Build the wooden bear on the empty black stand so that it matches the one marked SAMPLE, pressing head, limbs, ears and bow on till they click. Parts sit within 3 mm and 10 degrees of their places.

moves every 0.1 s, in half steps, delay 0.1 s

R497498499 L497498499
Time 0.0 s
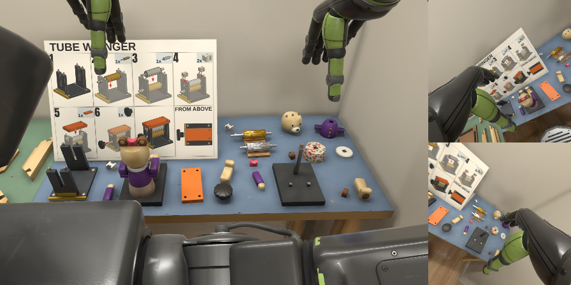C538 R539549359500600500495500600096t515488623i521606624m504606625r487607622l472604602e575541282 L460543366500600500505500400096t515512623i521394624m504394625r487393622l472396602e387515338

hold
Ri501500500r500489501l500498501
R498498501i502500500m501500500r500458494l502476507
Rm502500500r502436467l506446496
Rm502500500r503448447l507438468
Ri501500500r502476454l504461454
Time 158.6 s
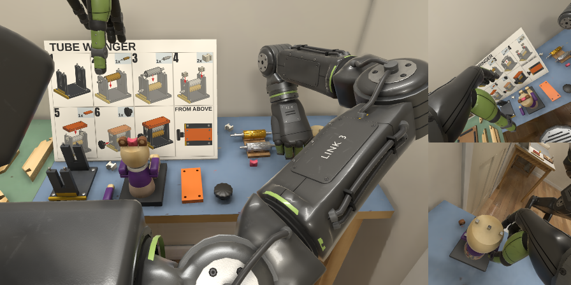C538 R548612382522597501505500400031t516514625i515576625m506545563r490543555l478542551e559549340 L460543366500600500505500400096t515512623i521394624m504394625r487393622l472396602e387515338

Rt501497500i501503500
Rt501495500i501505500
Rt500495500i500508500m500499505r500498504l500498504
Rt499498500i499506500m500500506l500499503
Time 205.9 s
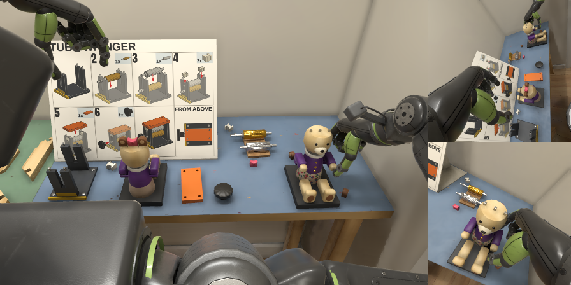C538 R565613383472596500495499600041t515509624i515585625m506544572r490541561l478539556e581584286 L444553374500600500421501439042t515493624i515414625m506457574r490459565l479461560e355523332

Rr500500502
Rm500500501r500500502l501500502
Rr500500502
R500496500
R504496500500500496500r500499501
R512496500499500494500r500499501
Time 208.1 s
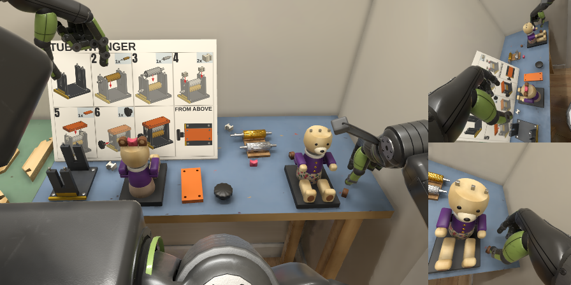C538 R575618377487598513540493591018t515523624i516570625m506543574r490540566l479539559e579592276 L444553373500600500421501439042t515493624i515414625m506457574r490459565l479461560e355522332

R497514490503514501500
R498508492502510499500t500499500
R498504497
hold
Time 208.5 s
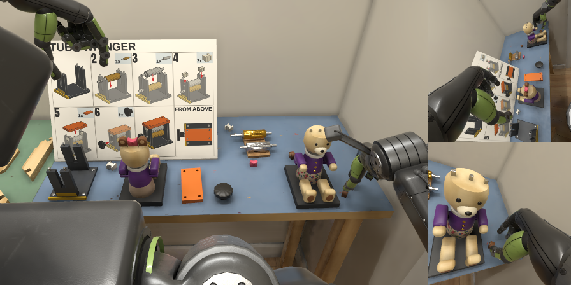C538 R575621376489598516550492586017t515524624i515570625m506543575r490540566l479539559e578594273 L444553373500600500421501439042t515493624i515414625m506457574r490459565l479461560e355522332

hold
hold
R497500499
R497504499
R497508499501502502500
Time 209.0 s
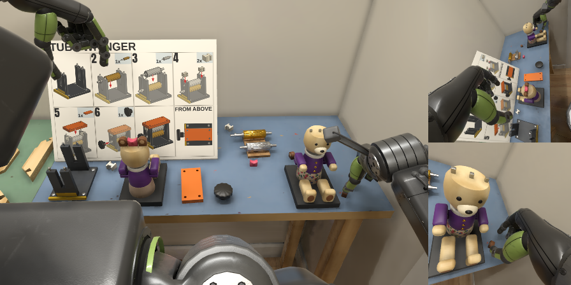C538 R575622375489598516550491586018t515524624i515570625m506543575r490540566l479539559e578594273 L444553373500600500421501439042t515493624i515414625m506457574r490459565l479461560e355522332

R497510499
R497510499e497508499
R497510499e497510499
R497508499
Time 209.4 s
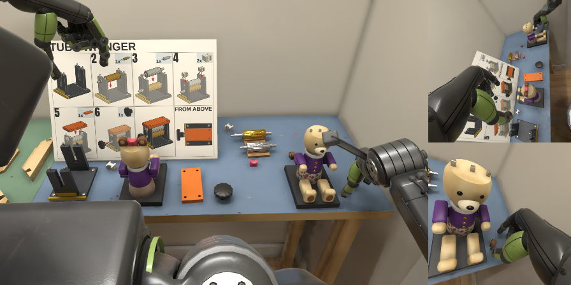C538 R575624375489598516551492586018t515524624i515570625m506543575r490540566l479539559e577595272 L444553373500600500421501439042t515493624i515414625m506457574r490459565l479461560e355522332

R497508499
R497508499
R497508499
R499508498
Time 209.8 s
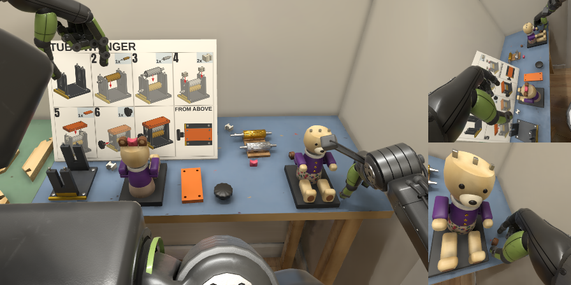C538 R575626375489598516551492586018t515524624i515570625m506543575r490540566l479539559e577595272 L444553373500600500421501439042t515493624i515414625m506457574r490459565l479461560e355523332

R499506498
R499504498
hold
hold
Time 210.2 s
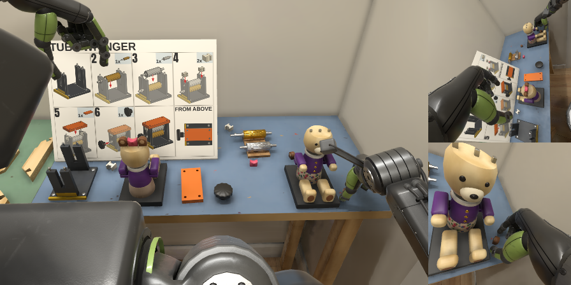C538 R575628375489598516551492586018t515524624i515570625m506543575r490540566l479539559e577596271 L444553373500600500421501439042t515493624i515414625m506457574r490459565l479461560e355523332

hold
R498500501t500501500i500498500r500500499
Rt500506499i501494499m500500498r500500498l500500499
Rt500504500i500495500m500501500r500500499l500499500
Ri500496500
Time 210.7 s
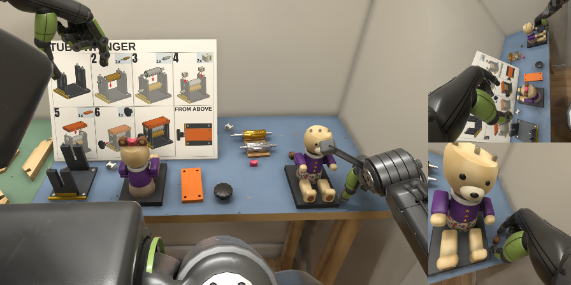C538 R575629375489598516551492586013t515527624i515567625m506543574r490540565l479539559e577596271 L444553373500600500421501439042t515493624i515414625m506457574r490459565l479461560e355523332

Rt500502501i500497501m500500501r500500501l500500501
Rt499502500i500496500
Rt500504500i501495500
Rt500504500i501494500
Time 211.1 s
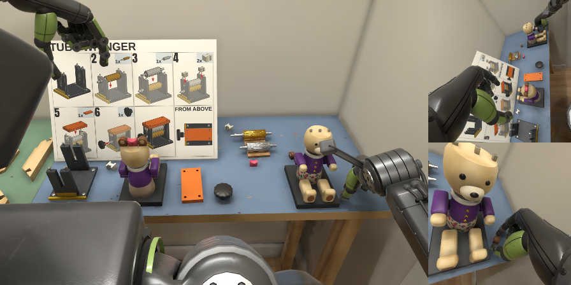C538 R575629375489598516551492586009t515529624i515562626m506543574r490540566l479539560e577596271 L444553373500600500421501439042t515493624i515414625m506457574r490459565l479461560e355523332

Rt500504500i500495500
Rt500501500i500497499
Rt501507498i501493497m500500498r500500498l500500498
Rt501512496i502488495m500500497r500500497l501500497
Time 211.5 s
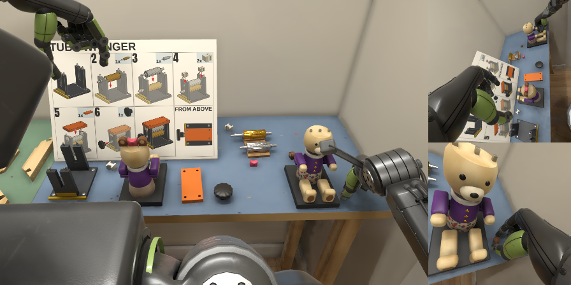C538 R575628375489598516551492586006t515530625i516560626m506543574r490540566l479539560e577596271 L444553373500600500421501439042t515493624i515414625m506457574r490459565l479461560e355523332

Rt501514495i502487495
Rt501515496i502487496m500500497r500500497l501501497
Rt501514496m500500497r500500497
Rm500500497l500500498
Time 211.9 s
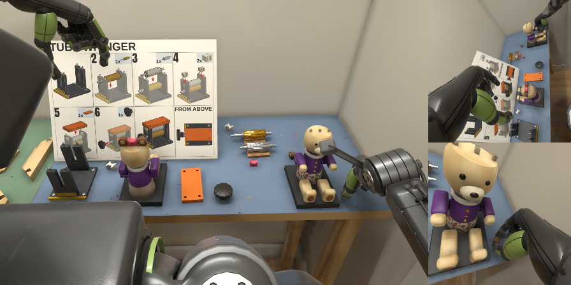C538 R575629375489598516551492586004t515532624i516559625m507544571r490540562l479540556e577596271 L444553373500600500421501439042t515493624i515414625m506457574r490459565l479461560e355523332

Ri502486495m500500497r500500497l500500498
hold
Rm500500497r500501497l500501498
hold
R498496501m500500497r500501498l500501498
R498488501
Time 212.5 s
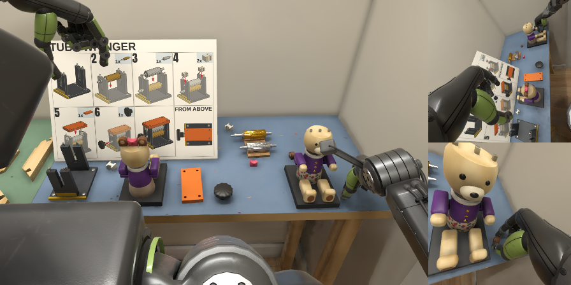C538 R575629375489598516551492586004t515532624i516559625m507544566r490541558l479541553e577596271 L444553373500600500421501439042t515493624i515414625m506457574r490459565l479461560e355523332

R500476500m500501497r500501499l500501498
R500462500
R500452500
R500446500r499501499e503496514
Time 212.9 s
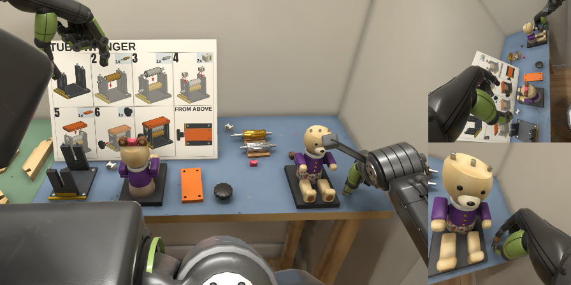C538 R575624375489598516551492586005t515532624i516559625m507545563r490541557l478542551e577595272 L444553373500600500421501439042t515493624i515414625m506457574r490459565l479461560e355523332

R500444500e504496516
R500440500e506492515
R500442500
R498442501500502500500
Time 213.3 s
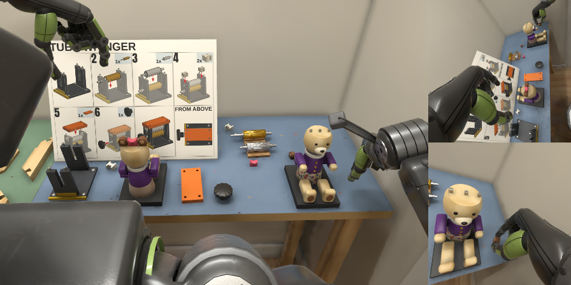C538 R575612375489598517551491586005t515532624i516559625m507545563r490542556l478542551e578593275 L444553374500600500421501439042t515493624i515414625m506457574r490459565l479461560e355523332

R498444501500506500500
R497440502500512500500
R497436502499520498500
R494436501499524498500
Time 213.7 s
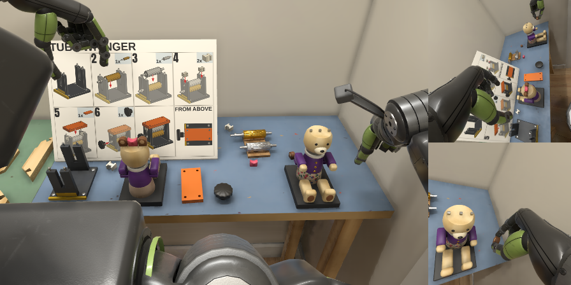C538 R576600375489598517555491583005t515532624i516559625m507545563r490542556l478542551e580589279 L444553373500600500421501439042t515493624i515414625m506457574r490459565l479461560e355523332

R489442501500522500500
R487454505500522500500
R487466505500524500500
R485478506499524498500
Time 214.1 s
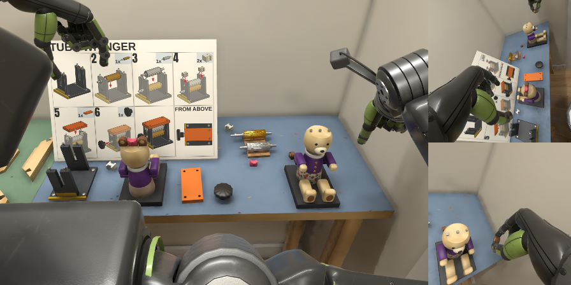C538 R574588376493598519568491572005t515532624i516559625m507545563r490542556l478542551e582581286 L444553374500600500421501439042t515493624i515414625m506457574r490459565l479461560e355523332

R485486506499522498500
R482492508500522500500
R479494507500522500500
R477494508500522500500
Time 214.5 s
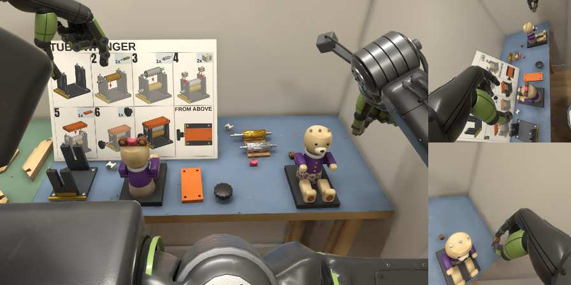C538 R571585378496598520580491559005t515532624i516559625m507545563r490542556l478542551e582576292 L444553374500600500421501439042t515493624i515414625m506457574r490459565l479461560e355523332

R475492509500522500500
R472492511497522499500
R469494510497524499500
R467494511500524500500
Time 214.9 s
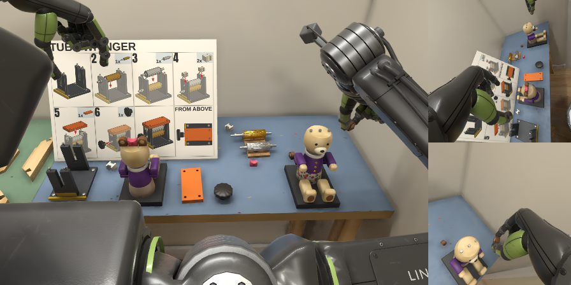C538 R566584380500598520589491545005t515532624i516559625m507545563r490542556l478542551e582569299 L444553374500600500421501439042t515493624i515414625m506457574r490459565l479461560e355523332

R466494512500522500500e489458538
R467496514500522500500e486456540
R468494513500522500500e484462541
R468498513498522501500e480464543
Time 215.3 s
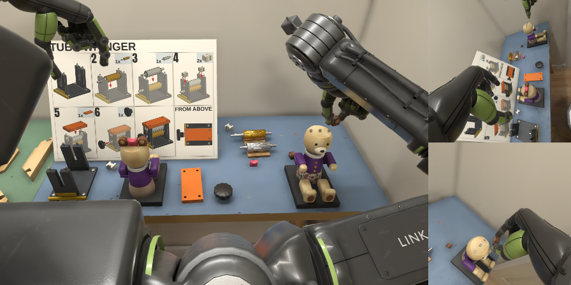C538 R560583383503598520595491528005t515532624i516559625m507545563r490542556l478542551e579560308 L444553374500600500421501439042t515493624i515414625m506457574r490459565l479461560e355522332

R469498515500522500500e477454538
R471506514500522500500e479458532
R476514511500520500500e481474531
R482518508500514500500e488488523
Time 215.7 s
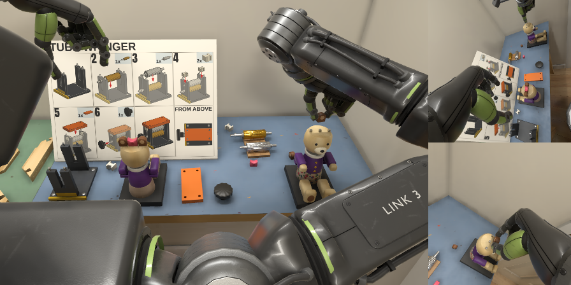C538 R553584386506598518599491512005t515532624i516559625m507545563r490542556l478542551e574551317 L444553374500600500421501439042t515493624i515414625m506457574r490459565l479461560e355522332

R488516507501508502500
R492508502501504502500
hold
hold
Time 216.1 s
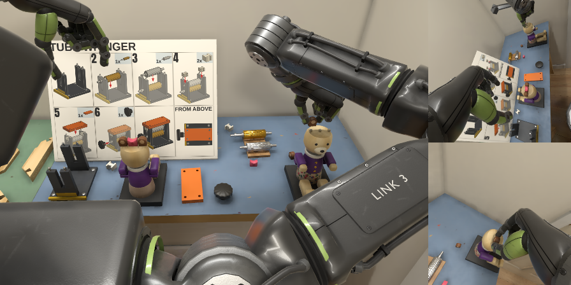C538 R551588388507598518600492504005t515532624i516559625m507545563r490542556l478542551e572550321 L444553374500600500421501439042t515493624i515414625m506457574r490459565l479461560e355522332

hold
R499496498
hold
R501498497502502499500
R500500496
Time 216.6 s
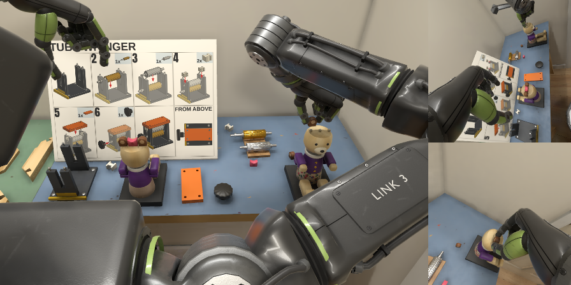C538 R551588388507598518600492504005t515532624i516559625m507545563r490542556l478542551e572550321 L444553374500600500421501439042t515493624i515414625m506457574r490459565l479461560e355522332

R500502496
R498502497
hold
R497500499
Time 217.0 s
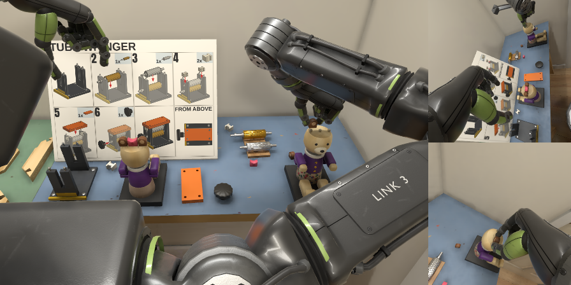C538 R551589387508598519600492503005t515532624i516559625m507545563r490542556l478542551e572550320 L444553374500600500421501439042t515493624i515414625m506457574r490459565l479461560e355522332

hold
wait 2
R498498497
R498500497
hold
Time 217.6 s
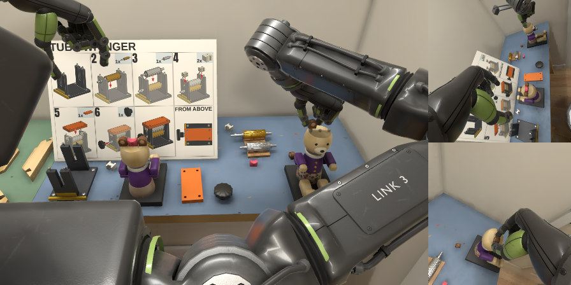C538 R551589387507598519600492503005t515532624i516559625m507545563r490542556l478542551e572551321 L444553374500600500421501439042t515493624i515414625m506457574r490459565l479461560e355522332

R497500499
R496500497
R498500497
R498500497
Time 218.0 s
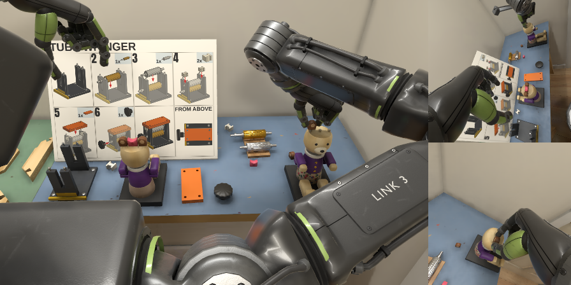C538 R551590387508598519600492504005t515532624i516559625m507545563r490542556l478542551e572551321 L444553374500600500421501439042t515493624i515414625m506457574r490459565l479461560e355522332

hold
R497500499
R497500499
R499500498
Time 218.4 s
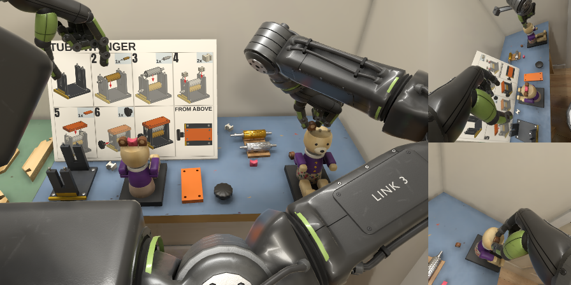C538 R551590387507598519600492503005t515532624i516559625m507545563r490542556l478542551e573551321 L444553374500600500421501439042t515493624i515414625m506457574r490459565l479461560e355522332

R498500497
R498502497
hold
R499500498
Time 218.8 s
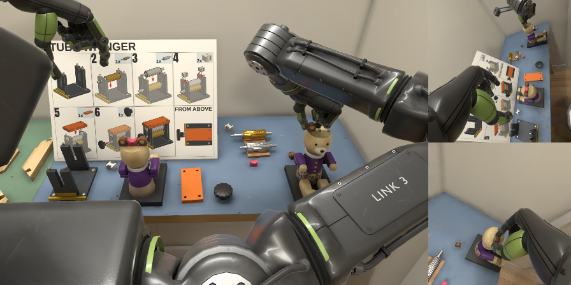C538 R551591387507598519600492503005t515532624i516559625m507545563r490542556l478542551e573551320 L444553374500600500421501439042t515493624i515414625m506457574r490459565l479461560e355522332

R499500498
R499500498
R497500499
hold
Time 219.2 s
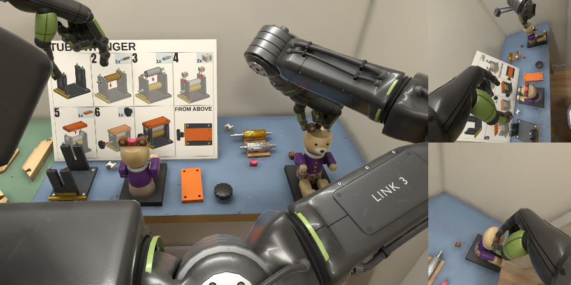C538 R551592387507598519600492503005t515532624i516559625m507545563r490542556l478542551e573552320 L444553374500600500421501439042t515493624i515414625m506457574r490459565l479461560e355522332

hold
R498500497
hold
R499498498
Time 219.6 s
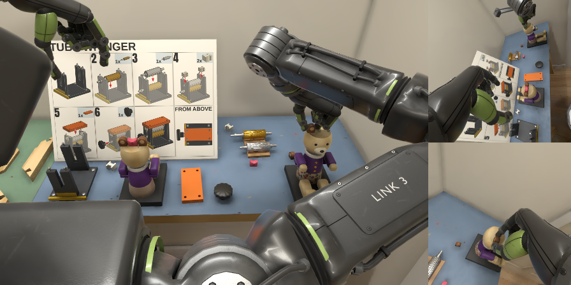C538 R551592387507598519600492503005t515532624i516559625m507545563r490542556l478542551e573552321 L444553374500600500421501439042t515493624i515414625m506457574r490459565l479461560e355522332

hold
hold
hold
hold
R497500499
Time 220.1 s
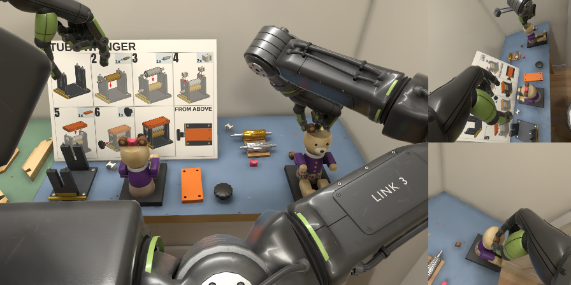C538 R551592387507598519600492503005t515532624i516559625m507545563r490542556l478542551e573552320 L444553374500600500421501439042t515493624i515414625m506457574r490459565l479461560e355522332

hold
R497500499
R499502498
hold
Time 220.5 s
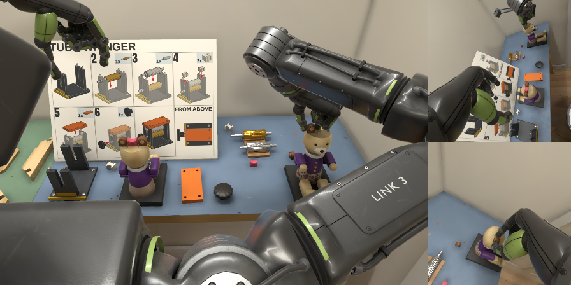C538 R551592387507598519600492503005t515532624i516559625m507545563r490542556l478542551e573552321 L444553374500600500421501439042t515493624i515414625m506457574r490459565l479461560e355522332

R499502498
hold
hold
R502504499
hold
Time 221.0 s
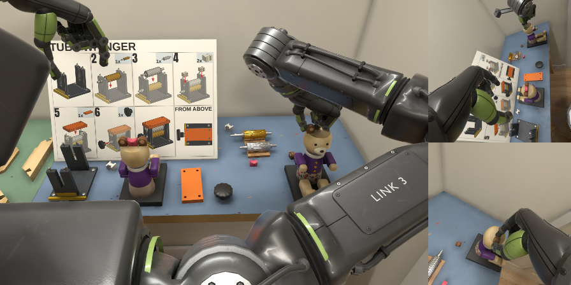C538 R551592387508598519600492503005t515532624i516558625m507545563r490542556l478542551e573552321 L444553374500600500421501439042t515493624i515414625m506457574r490459565l479461560e355522332

hold
R499504498
hold
hold
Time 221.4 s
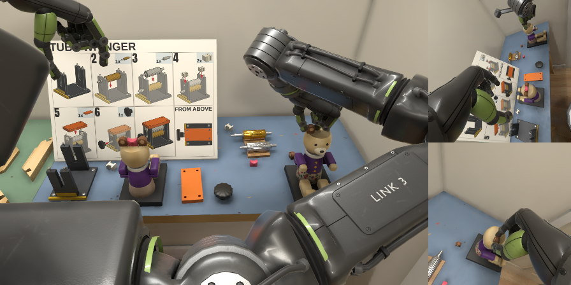C538 R551592387508598519600492503005t515532624i516558625m507545563r490542556l478542551e573552321 L444553374500600500421501439042t515493624i515414625m506457574r490459565l479461560e355522332

hold
R502502499
R502500499
R502498499
hold
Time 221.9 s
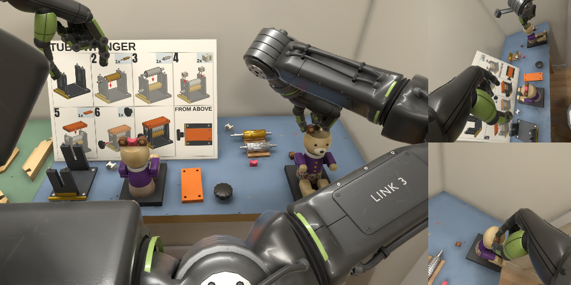C538 R551592387508598519600492504005t515532624i516558625m507545563r490542556l478542551e573552321 L444553374500600500421501439042t515493624i515414625m506457574r490459565l479461560e355522332

R501496497
R501494497
hold
hold
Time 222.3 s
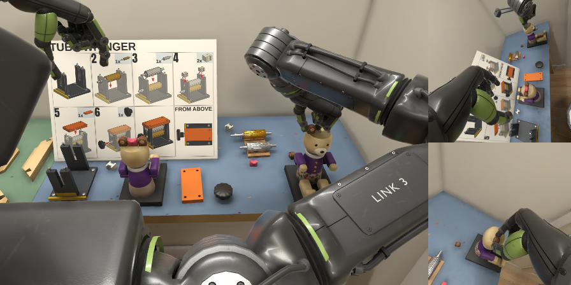C538 R551592387507598518600492504005t515532624i516558625m507545563r490542556l478542551e573552320 L444553374500600500421501439042t515493624i515414625m506457574r490459565l479461560e355522332

hold
hold
R497494499t502514496i502488496r500501500
hold
hold
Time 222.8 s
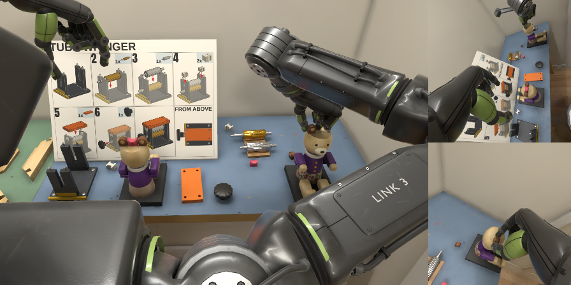C538 R552592387507598518600492503005t515532624i516559625m507545563r490542556l478542551e573552320 L444553374500600500421501439042t515493624i515414625m506457574r490459565l479461560e355522332

R496498497
hold
R499496498
R499496498
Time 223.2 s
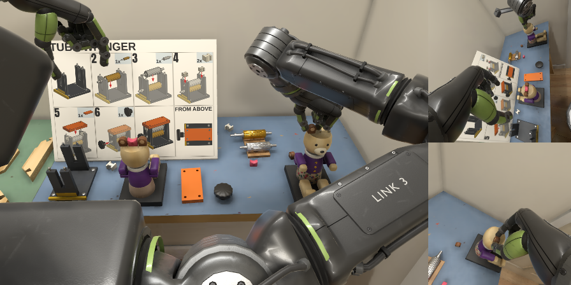C538 R551592387507598519600492503005t515532624i516559626m507545563r490543556l478542551e573552320 L444553374500600500421501439042t515493624i515414625m506457574r490459565l479461560e355522332

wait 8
R499494498
hold
hold
R496494497
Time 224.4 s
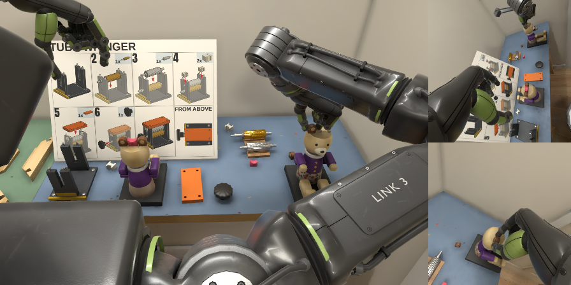C538 R552592387507598518600492504005t515532624i516559626m507545563r490543556l478542551e573552320 L444553374500600500421501439042t515493624i515414625m506457574r490459565l479461560e355523332

hold
hold
Ri503486495
hold
R499494498
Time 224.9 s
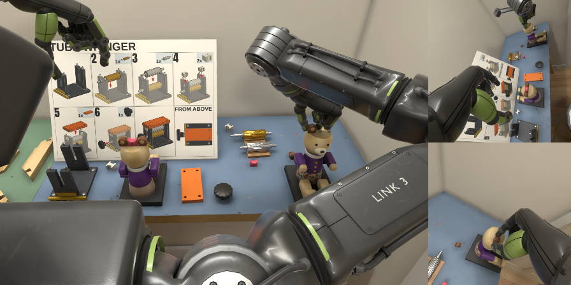C538 R552592387507598518600492503005t515533624i516559626m507545563r490543556l478542551e573552320 L444553374500600500421501439042t515493624i515414625m506457574r490459565l479461560e355523332

hold
hold
R496496497
R496498497t501510497i501489496
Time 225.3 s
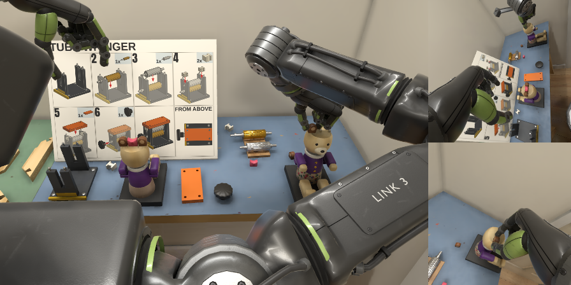C538 R552592387507598518600492503005t515533624i517559626m507545563r490543556l478542551e573552320 L444553374500600500421501439042t515493624i515414625m506457574r490459565l479461560e355523332

Rt500503499i500496499
Rt500499500i500501500
R498498497t500497500i500503500
Rt500495500i500505500
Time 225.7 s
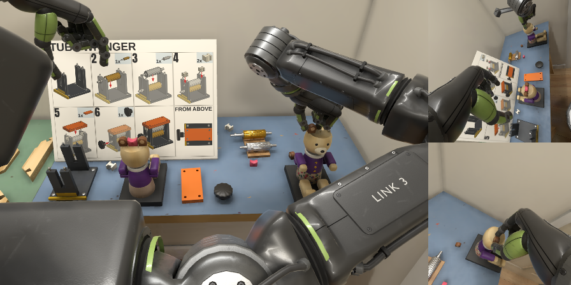C538 R551592387507598519600492503007t515531624i517561626m507545563r490543556l478542551e573552321 L444553374500600500421501439042t515493624i515414625m506457574r490459565l479461560e355523332

R499498498t500493500i499508499m500499505r500498503l500498504
Rt500496500i499506499m500499506r500497504l500499503
Rt500499500i499504500m500500507r500499505l501498506
Ri499500500m499500506r500499503
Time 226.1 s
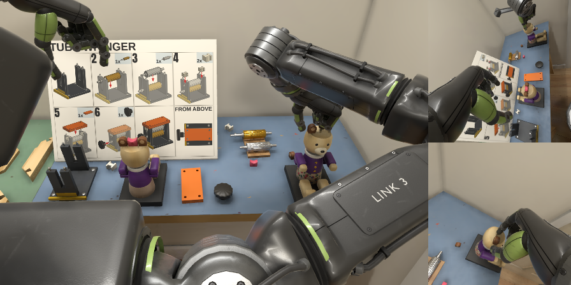C538 R551592387507598519600492503016t515525624i516568625m507544568r490541559l478540554e573552321 L444553374500600500421501439042t515493624i515414625m506457574r490459565l479461560e355522332

Rm499500505r500500502l500500503
Rr500500502l500500502
Rm500500502r500500502l500500502
Rr500500502
Rr500500502
